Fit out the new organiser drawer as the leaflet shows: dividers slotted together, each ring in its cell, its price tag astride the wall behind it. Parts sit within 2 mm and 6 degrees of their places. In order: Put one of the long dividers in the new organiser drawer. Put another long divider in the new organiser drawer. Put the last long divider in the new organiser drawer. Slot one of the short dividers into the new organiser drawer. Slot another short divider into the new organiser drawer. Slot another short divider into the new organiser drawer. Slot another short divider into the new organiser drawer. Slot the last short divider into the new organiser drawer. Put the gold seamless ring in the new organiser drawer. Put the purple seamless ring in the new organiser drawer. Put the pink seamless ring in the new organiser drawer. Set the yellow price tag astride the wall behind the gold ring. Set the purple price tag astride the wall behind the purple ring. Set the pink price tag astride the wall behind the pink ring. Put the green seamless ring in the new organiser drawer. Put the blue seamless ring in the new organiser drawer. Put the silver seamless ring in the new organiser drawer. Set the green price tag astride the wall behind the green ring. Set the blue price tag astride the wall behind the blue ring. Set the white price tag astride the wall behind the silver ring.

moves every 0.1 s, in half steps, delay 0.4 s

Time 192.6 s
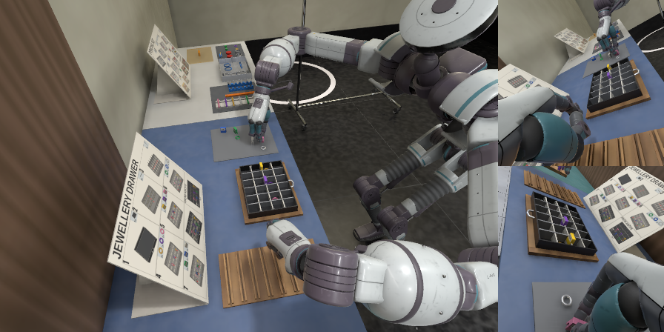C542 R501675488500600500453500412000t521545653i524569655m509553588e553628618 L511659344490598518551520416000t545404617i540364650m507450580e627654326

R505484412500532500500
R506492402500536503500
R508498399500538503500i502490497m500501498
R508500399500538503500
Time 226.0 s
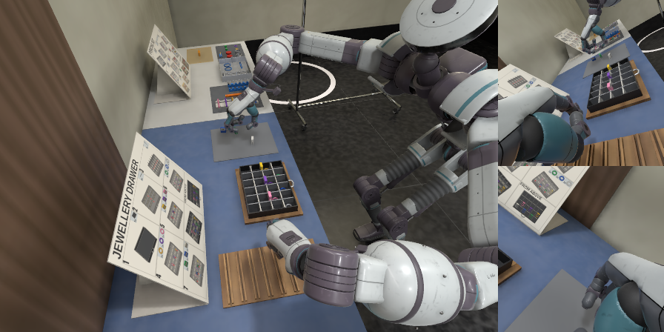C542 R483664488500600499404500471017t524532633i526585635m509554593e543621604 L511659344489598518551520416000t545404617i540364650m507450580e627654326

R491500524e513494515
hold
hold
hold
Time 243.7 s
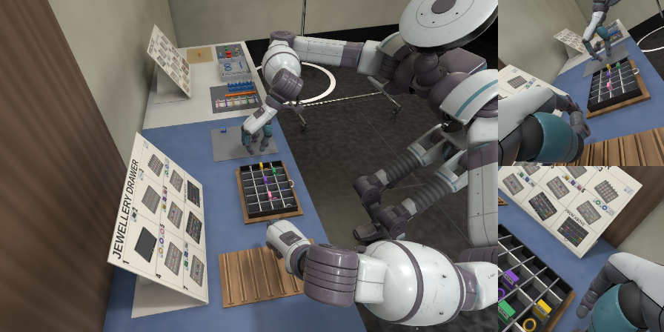C542 R496665457497600500408497461008t522538653i523578655m509555593e530620581 L511660344489598517550521416000t545404617i540364650m507450580e628654326

R444500579500460497500
R444502579500460497500
R444500579499460499500
R445500577499460499500
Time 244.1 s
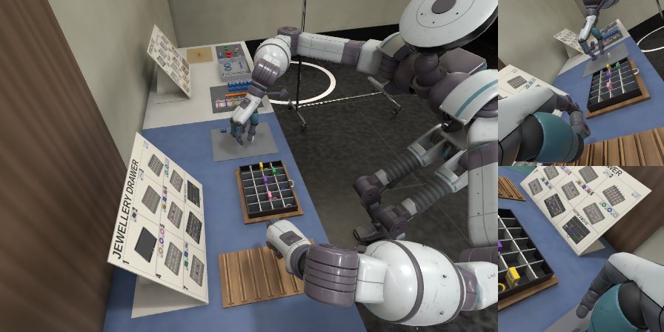C542 R485665473497600500423498437008t522538653i523578655m509555593e539621599 L511660344489598517550521416000t545404617i540364650m507450580e628654326

R447500576500460497500
R448502574501462499500e505506507
R449504573501462499500e497504497
R457508561501468499500
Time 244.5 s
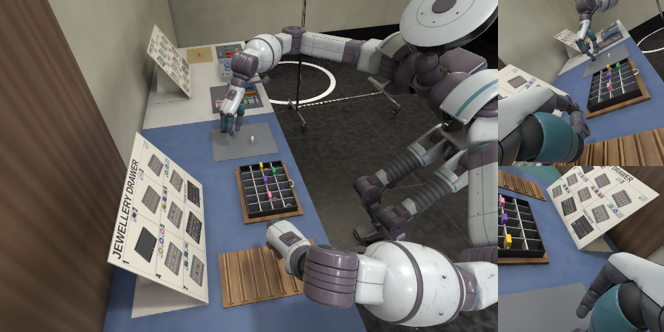C542 R474665489499600499444499417008t522538653i523578655m509555593e545623608 L511660344489598518551521416000t545404617i540364650m507450580e627653326

R471514541501476499500
R485520522503488500500
hold
hold
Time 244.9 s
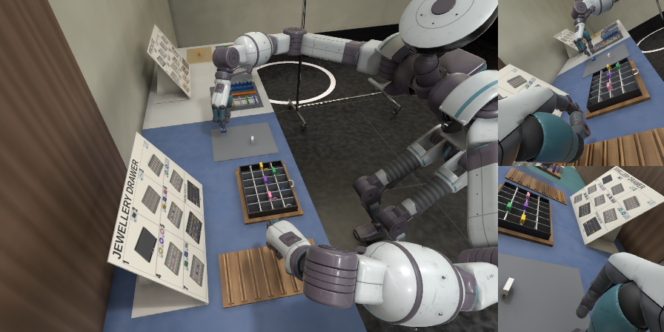C542 R464665504500600499468499405008t522538653i523578655m509555593e547626610 L511660344489598518551521416000t545404617i540364650m507450580e627654326

R500498500500500500500
hold
hold
R501514501500502500500
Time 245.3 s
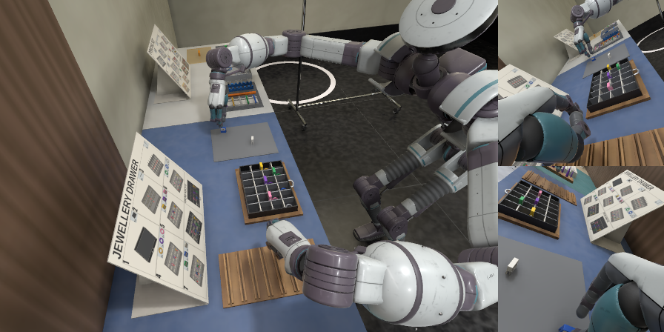C542 R461668508500600500475500403008t522538653i523578655m509555593e546627609 L511660344489598518551521416000t545404617i540364650m507450580e627654326

R501524501500506500500
R502532504
R501528501
R500524500
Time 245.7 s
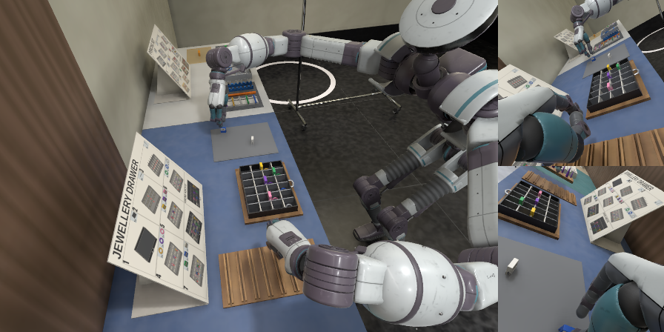C542 R461668508500600500475500403008t522538653i523578655m509555593e546627609 L511660344489598518551521416000t545404617i540364650m507450580e627654326

R501518499
R500510500
hold
hold
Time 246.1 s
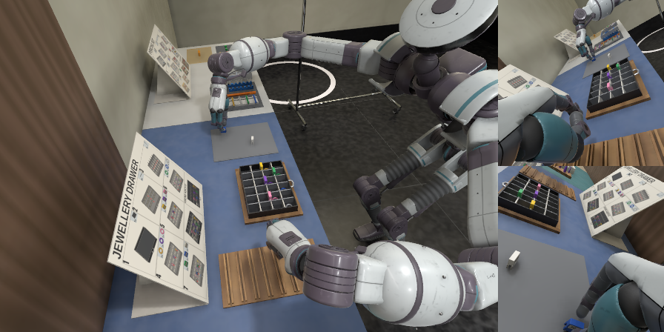C542 R461673508500600500473500404008t522538653i523578655m509555593e547629610 L511660344489598518551521416000t545404617i540364650m507450580e627654326

hold
Rt500503500i501497500
Rt500505500i501495500
Rt500505500
Rt500505500i500495500
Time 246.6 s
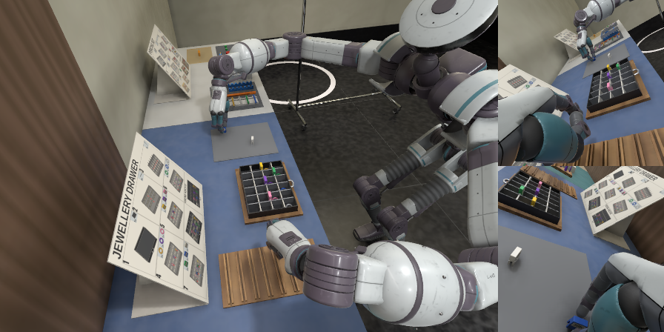C542 R461675508500600500473500404008t522538653i523578655m509555593e547631610 L511660344489598518551521416000t545404617i540364650m507450580e627654326

Rt499504500i500495500
Rt499504500i500495500
R500488500t500502499i500497499
R500466500t501505498i501494498m500500498e499482499
R504448493500502500500t501509497i501491497m500499496e497474497
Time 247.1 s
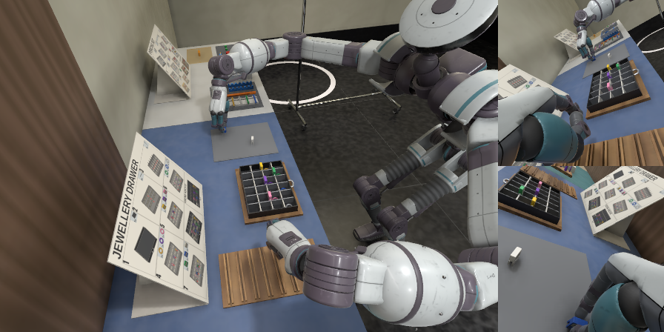C542 R461675508500600500473500404000t522544653i524572655m509555593e547630610 L511660344489598518551521416000t545404617i540364650m507450580e627654326

R511438483500506500500t501509497
R524450459500516500500t501510498i502490497m500500496
R537466433500528500500m500500496
R548484412500536500500m500500496e493482490
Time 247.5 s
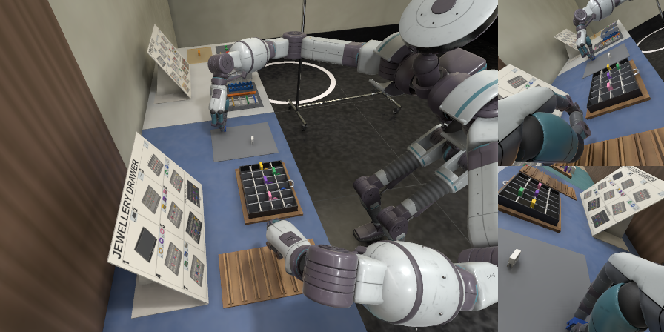C542 R461673508500600500473500404000t521545653i524571655m509555592e547629610 L511660344490598518551521416000t545404617i540364650m507450580e627654326

R554494403499540501500t501509497m500500496e490480488
R557498403499540501500e484480479
R558500401499540501500m500500496e476480467
R556498400500540503500
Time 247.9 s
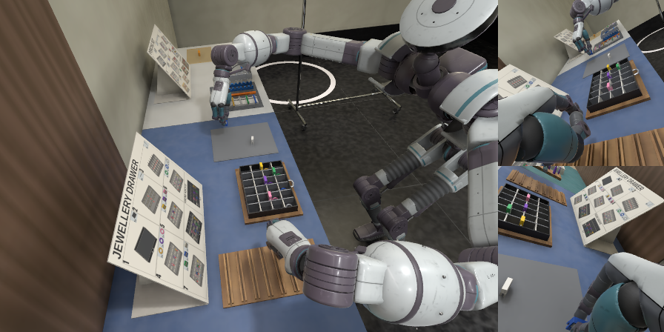C542 R465663501500600500463500407000t521546653i525570655m509554587e546625609 L511660344489598518551521416000t545404617i540364650m507450580e627653326

R556500400499540501500m500501497
R556502400499540501500
R556500400499542501500e454484420
R559502400500542503500e450482403
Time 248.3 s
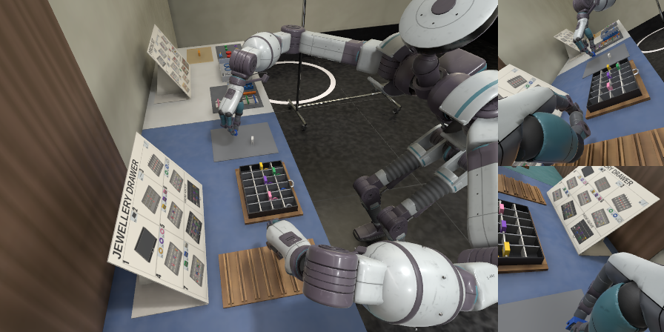C542 R476662481499600500439499421000t522546653i525570655m509554582e543621604 L511660344489598518551521416000t545404617i540364650m507450580e627654326

R559500400500540503500e451480393
R558500398500540503500e452484380
R556498400499540501500e457482369
R558500398499540501500e464480359
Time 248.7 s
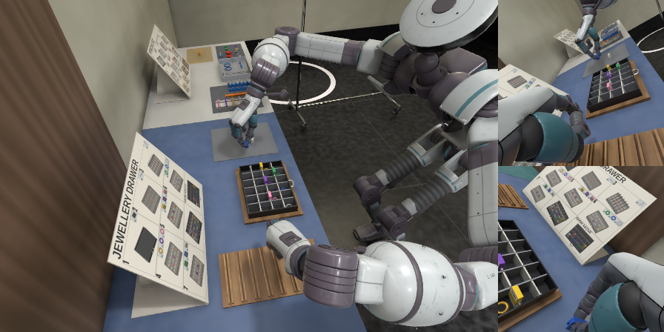C542 R488662462499600499419498442000t522546653i525570655m509555580e534618591 L511660344490598518551521416000t545404617i540364650m507450580e627654326

R558500398501542501500e469484353
R557502403501540501500e478488352
R554510411501536501500e488494356
R539514430501528501500e495498390
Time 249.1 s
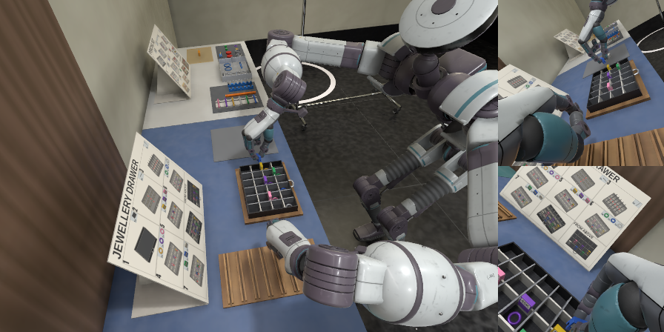C542 R500662442497600499406497467000t522546653i525570655m509555580e525615568 L511660344490598518551521416000t545404617i540364650m507450580e627654326

R525526458500518500500e498512431
R509528484e499514475
hold
R499504501t502509497m500501499
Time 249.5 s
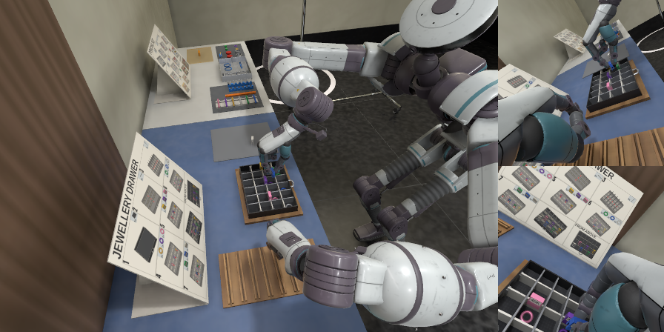C542 R511662423496600499400496494000t521546653i525570655m509555580e521612539 L511660344490598518551521416000t545404617i540364650m507450580e627654326

hold
hold
R500504497501500501500
R500508497
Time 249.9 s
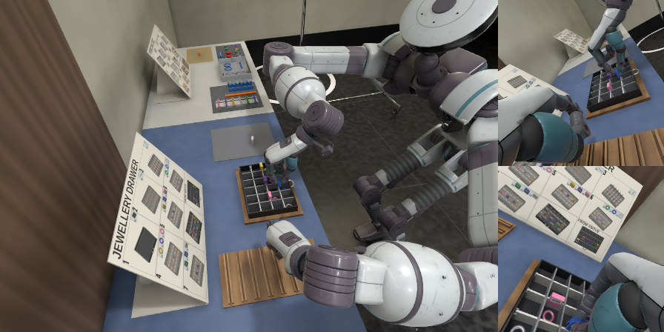C542 R515666417496600500400496502000t521546653i525570655m509555579e521614530 L511660344489598518551521416000t545404617i540364650m507450580e627653326

R503510497501500501500
R501510499
R500512500
R500514500
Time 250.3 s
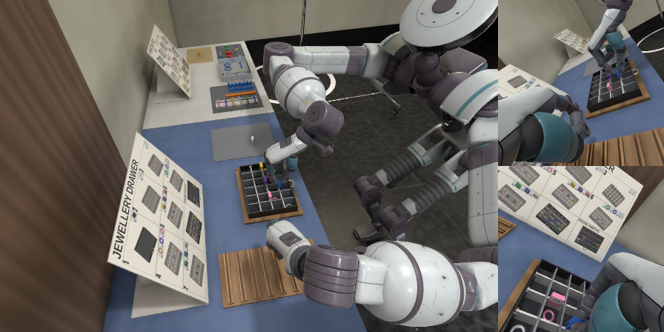C542 R515667417495600500400495502000t522546653i525570655m509556579e521614530 L511660344489598518551521416000t545404617i540364650m507450580e627653326

R501514501
R500512500
R500508500
hold
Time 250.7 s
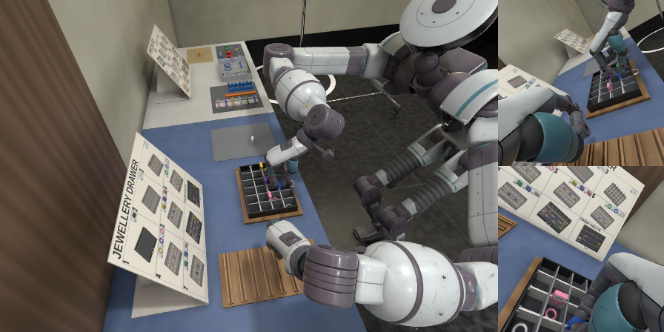C542 R515669417495600500400495502000t522546653i525570655m509556579e521615529 L511660344489598518551521416000t545404617i540364650m507450580e627653326

hold
hold
R499502501
hold
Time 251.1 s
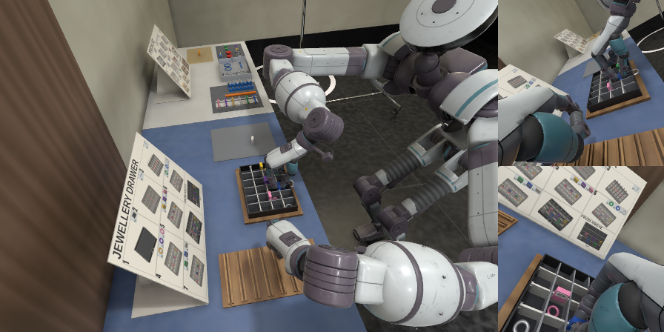C542 R515671417495600500400495502000t522546653i525570655m509556579e521617529 L511660344489598518551521416000t545404617i540364650m507450580e627653326

hold
hold
Rt501504499i500495498
Rt501500500i500499500
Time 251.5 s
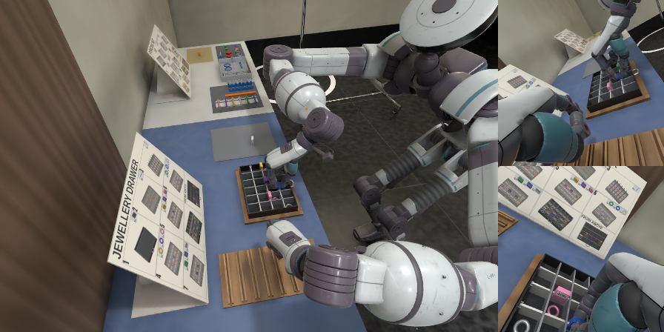C542 R515671417495600500400495502000t522546653i525570655m509556579e521617529 L511660344489598518551521416000t545404617i540364650m507450580e627653326

Rt500499500i500501500
hold
Rt500499500i500501500
Rt500499500i500501500
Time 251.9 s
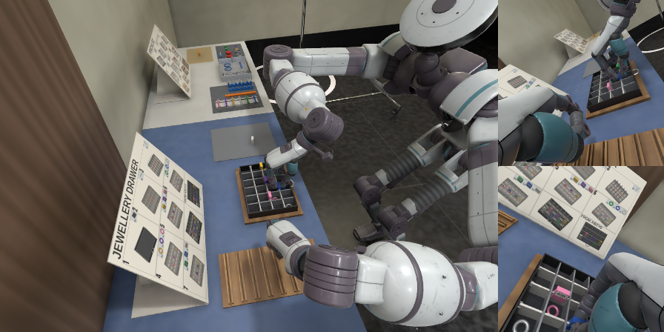C542 R515671417495600500400495502000t522546653i524570655m509556579e521617529 L511660344489598518551521416000t545404617i540364650m507450580e627653326

Rt500495500i499505500m500500501
Rt500494500i499507499m500501504
Ri499505499m500498508
Rt500498500m500498510
R499488504500502500500
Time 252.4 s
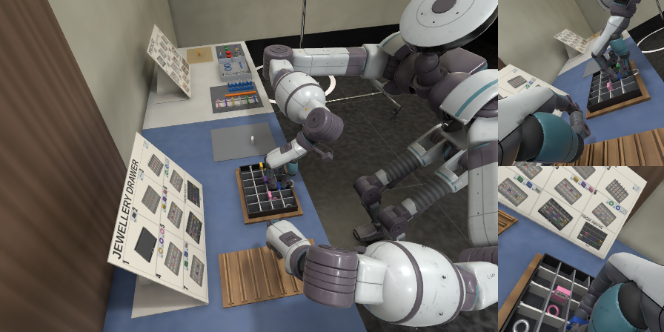C542 R515671417495600500400495502000t522544653i525572656m509556579e521617529 L511660344489598518551521416000t545404617i540364650m507450580e627653326

R496466513m500501504
R490458537500504500500m500500503e501474534
R482470570501504499500e502480569
R470488598500506497500e504494596
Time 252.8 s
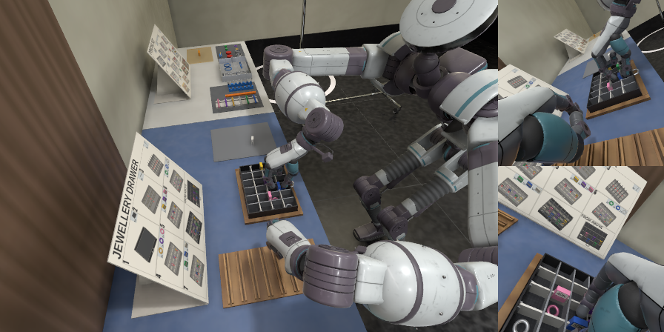C542 R515671417495600500400495502008t522538653i524578655m509554587e521617529 L511660344489598518551521416000t545404617i540364650m507450580e627653326

R467498610500508497500m500500501e508506610
R465500615500510497500e513504613
R468500615500510497500e519504612
R467500613500510497500e525502609
